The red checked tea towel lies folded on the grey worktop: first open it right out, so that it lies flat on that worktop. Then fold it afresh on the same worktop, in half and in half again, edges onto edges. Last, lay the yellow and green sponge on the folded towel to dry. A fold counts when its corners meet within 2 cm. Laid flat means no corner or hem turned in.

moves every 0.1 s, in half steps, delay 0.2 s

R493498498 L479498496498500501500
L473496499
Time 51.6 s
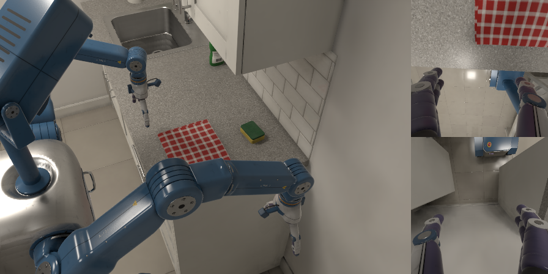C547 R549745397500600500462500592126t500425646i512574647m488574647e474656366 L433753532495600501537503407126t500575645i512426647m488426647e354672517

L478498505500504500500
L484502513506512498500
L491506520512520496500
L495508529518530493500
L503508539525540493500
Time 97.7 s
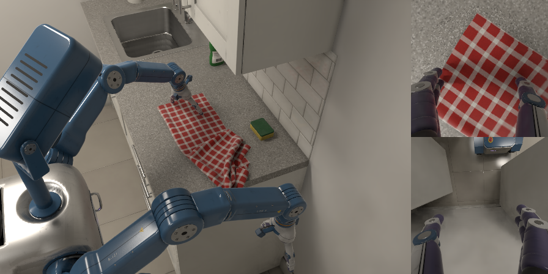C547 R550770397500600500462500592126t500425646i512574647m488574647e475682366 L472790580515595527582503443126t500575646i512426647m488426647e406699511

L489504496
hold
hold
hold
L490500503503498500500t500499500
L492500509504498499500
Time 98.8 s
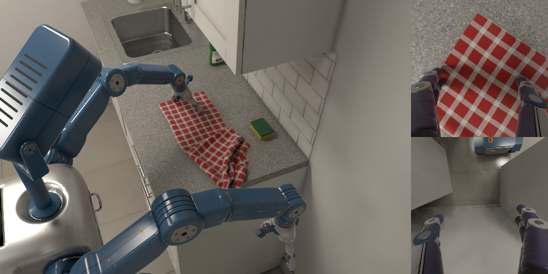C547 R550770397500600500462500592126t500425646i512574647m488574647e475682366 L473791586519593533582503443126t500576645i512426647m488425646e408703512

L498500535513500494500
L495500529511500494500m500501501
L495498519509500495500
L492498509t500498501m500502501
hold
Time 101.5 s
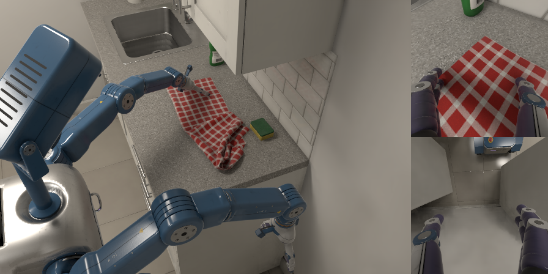C547 R550770397500600500462500592126t500425646i512574647m488574647e475682366 L479791614534573560584506446126t500575645i512426647m488426646e412722514

L483498488517496492500
L485498491515494493500t500498501m500500501
L487498493512494496500
L488498492510494497500
L485500491510492497500t500499501
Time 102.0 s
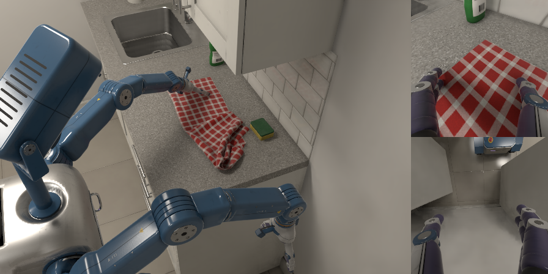C547 R550770397500600500462500592126t500425646i512574647m488574647e475682366 L478791615536565567585506448126t500576645i512426647m488426646e411719514

L485500491509492495500t500499501
L486500489507492497500m500501500
L484500487506494498500t500498501
L483500483
L484500480503498500500
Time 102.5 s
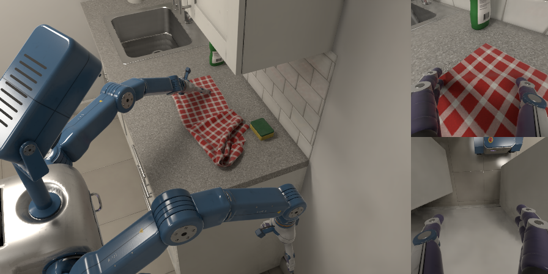C547 R550770397500600500462500592126t500425646i512574647m488574647e475682366 L479791617534559573588507453126t500576645i512426647m488426647e412722514

Lt500498501
hold
L482498478
L481488477497500503500
L483476473492502506500
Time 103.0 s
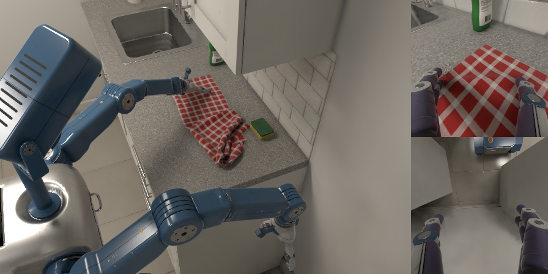C547 R550770397500600500462500592126t500425646i512574647m488574647e475682366 L479791618534558574588507454126t500575646i512426647m488426647e412722514

L487462464485506510500
L494450454480510511500t500501499
L502452445479512512500
L507460445482512512500
L501474460489508509500
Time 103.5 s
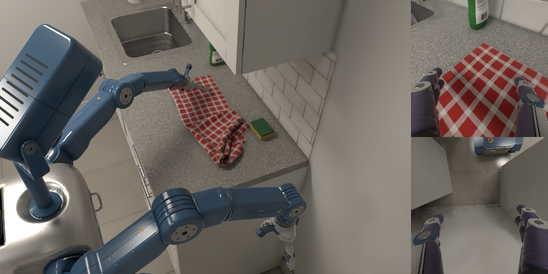C547 R550770397499600500462500592126t500425646i512574647m488574647e475682366 L480785613534568565585506448126t500574646i512426647m488426647e411713513

L491488479
L483496488500498503500
L482496491
hold
hold
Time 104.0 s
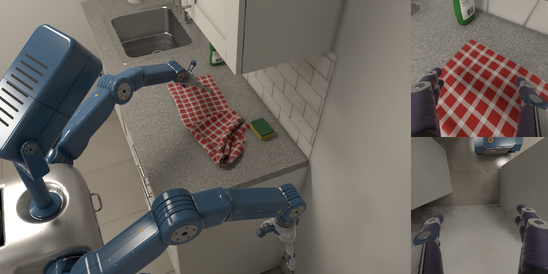C547 R550770397499600500462500592126t500425646i512574647m488574647e475682366 L483781608534574558582507443126t500575645i512426647m488426647e411711512

hold
hold
hold
L483496488
hold
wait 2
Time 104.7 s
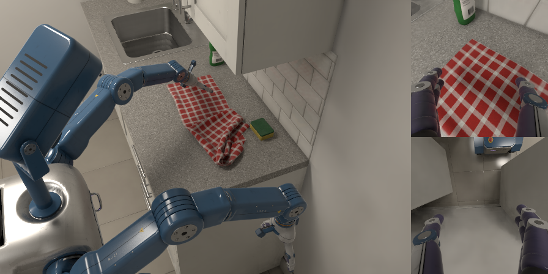C547 R550770397500600500462500592126t500425646i512574647m488574647e475682366 L483782608533574558582507444126t500575645i512426647m488426647e411711512

L500482464495504507500t500488500i500512500m500512500
L518470439489510512500t500487500
L533464420487514513500t500488500i500511500m500511500
L537470416487514513500t500492499i500510499m500510499
L539476415489514512500t500494500i500511500m500511500
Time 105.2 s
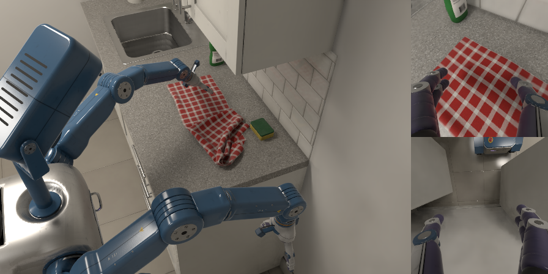C547 R550770397500600500462500592126t500425646i512574647m488574647e475682366 L488778600533579551578508438108t500563646i512438647m488438647e414707510

L536486414488514510500t500495500i500511500m500511500
L533494414489516509500t500494500i500511500m500510500
L529502415489516509500t500493500i500505500m500504500
L529508415491516508500t500492500i500505500m500504500
L530510416492514506500t500499500i500501500m500501500
